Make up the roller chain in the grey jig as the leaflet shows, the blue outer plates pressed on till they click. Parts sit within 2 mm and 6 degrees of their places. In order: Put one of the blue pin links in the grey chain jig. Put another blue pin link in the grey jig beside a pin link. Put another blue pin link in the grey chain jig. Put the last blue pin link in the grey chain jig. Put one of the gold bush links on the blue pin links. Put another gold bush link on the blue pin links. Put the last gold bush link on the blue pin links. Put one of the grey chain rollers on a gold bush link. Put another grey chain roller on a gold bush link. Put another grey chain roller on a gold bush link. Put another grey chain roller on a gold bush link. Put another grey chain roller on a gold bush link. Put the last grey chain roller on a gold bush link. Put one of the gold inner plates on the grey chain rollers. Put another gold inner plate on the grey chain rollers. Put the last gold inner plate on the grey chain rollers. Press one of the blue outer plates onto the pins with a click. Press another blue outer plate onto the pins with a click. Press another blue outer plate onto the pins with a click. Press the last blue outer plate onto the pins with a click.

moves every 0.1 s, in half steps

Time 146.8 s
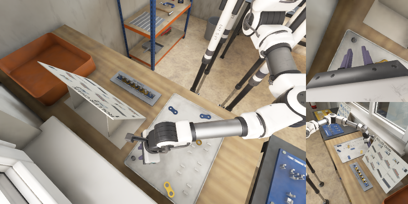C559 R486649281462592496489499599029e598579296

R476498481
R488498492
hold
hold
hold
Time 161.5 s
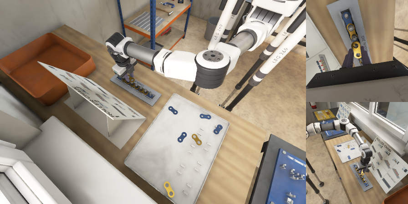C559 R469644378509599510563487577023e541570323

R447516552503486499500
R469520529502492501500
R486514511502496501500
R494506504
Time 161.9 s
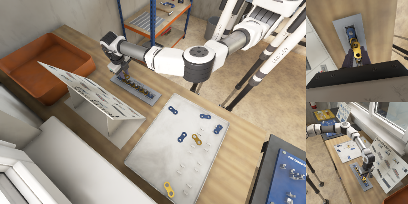C559 R463647384508599512558485580023e534573331

hold
hold
R500500500
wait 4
R499502497
R499506497498498499500
R497510496
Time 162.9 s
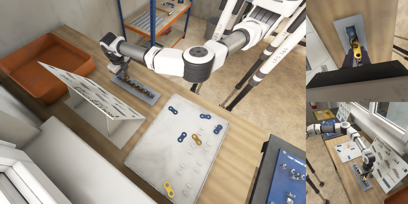C559 R462648384508599512558486580023e533574331

R499512497
R499512497
R499510497
R498506499
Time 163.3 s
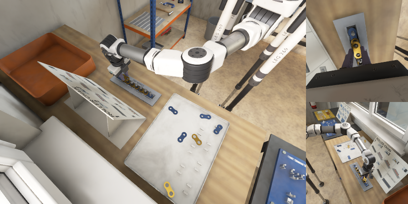C559 R462650383509599511558486580023e533575331

R500504500
R501502503
R503502504
R503502504496500503500
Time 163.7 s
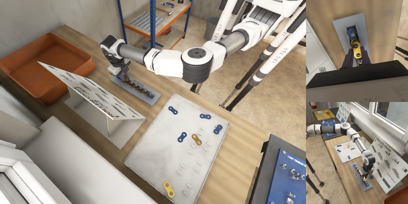C559 R462651384509599511558486580023e533575331

R502502501489500508500
R500502500483500512500
R498504499486500511500
R498504499490500506500
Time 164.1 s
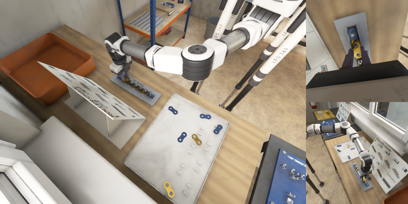C559 R462652384502600502558497581023e533572332

R500502500496500503500
R500500500
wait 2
R500500500500500500515
R500500500500500500509
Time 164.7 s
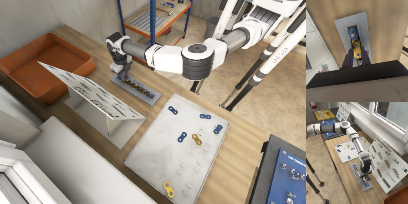C559 R462652384501600500558499581023e533572332

hold
hold
hold
hold
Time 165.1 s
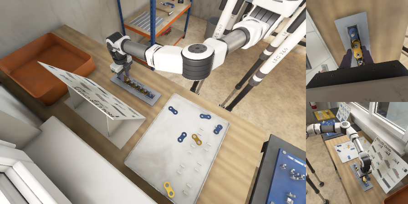C559 R462652384501600500558499581032e533572332

R502494496
R509478491
R525468477
R552476450500502500500
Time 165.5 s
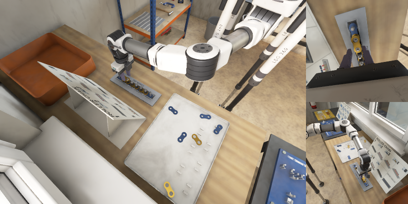C559 R466648380501600500558499581032e535570329

R576490426500504500503
R585498417500506500500
R587500416500508500500
R586500418500506500500
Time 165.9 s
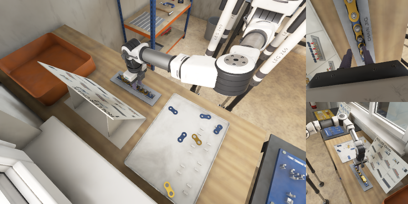C559 R483647363500600500562500578033e551566314

R587500416498506499503
R585500417498506499495
R585500417501506498500
R586502418501506498500
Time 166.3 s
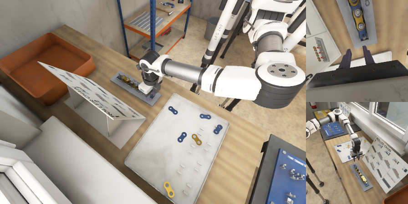C559 R501647346500600501565500576030e572563302

R587502416500506500505
R587500416498506499500
R587500416499506497500
R586500418501506498500
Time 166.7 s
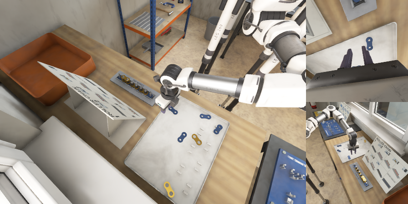C559 R519647329500600500569500573030e595560297

R586500418500506500500e611496498
R586500418500506500500
R586500418498506499500
R587500416498506499500
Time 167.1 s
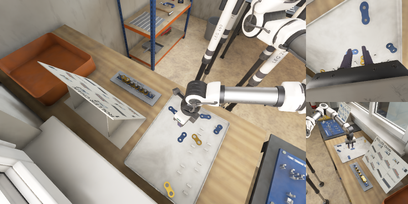C559 R536647312499600500572500570030e618558298

R586500418500506500500
R584502419500506500500
R574506430
R549514453501504498500
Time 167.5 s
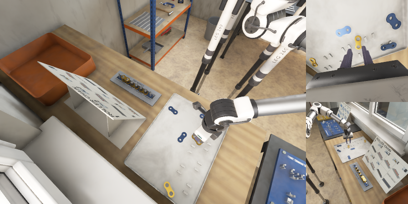C559 R553648297499600500574501567030e636557303

R525516477
R509512491
R504506497498500499500
hold
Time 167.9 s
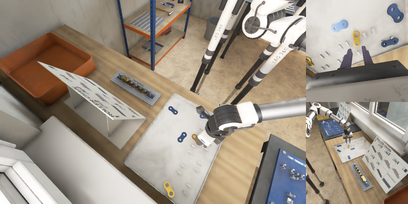C559 R554650295500600500575500566030e638558303

hold
R500500500
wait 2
R500510500
R497522501
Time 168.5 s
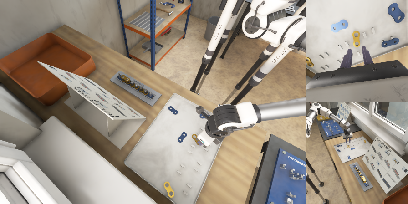C559 R554651295500600500575500566030e638558303

R497534501
R498538499
R500536500
R500530500
